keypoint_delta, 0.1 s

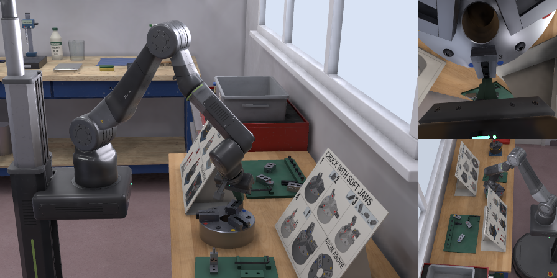R 108 724 1486, 24 83 51, -91 0 43, 0. Base. Camera 805, 0 33 94, 100 -1 0

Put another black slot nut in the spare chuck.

R502496503526500487472500513 B500500500
